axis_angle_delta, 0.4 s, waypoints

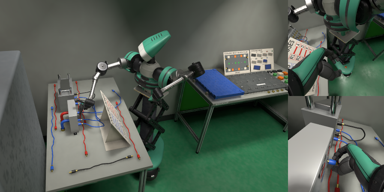R 567 -292 912, 32 -27 -91, -63 -78 1, 18, tips 13 28 125, 23 61 125, 7 62 126, -10 43 56, -22 42 51. L 254 291 1143, -35 20 -92, 32 94 9, 29, tips 15 -25 124, 24 -69 125, 7 -68 125, -10 -40 66, -21 -39 60. Base. Camera 1355 1002 2093, -65 -51 -56, -65 75 8

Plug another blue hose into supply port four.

right position: -1.8 0.8 -0.3; rotation: 0.12 -0.42 -0.90 20.9; gripper: 2.4; thumb: 0.2 -0.1 0.0; index: 0.0 0.5 0.0; middle: -0.1 0.5 0.0; ring: 0.0 -0.2 0.8; little: 0.0 -0.2 0.8
left position: 0.0 0.0 0.0; gripper: 2.9; thumb: 0.0 0.0 0.0; index: 0.0 0.0 0.0; middle: 0.0 -0.1 0.0; ring: 0.0 0.0 0.0; little: 0.0 -0.1 -0.1
base: 0.0 0.0 0.0
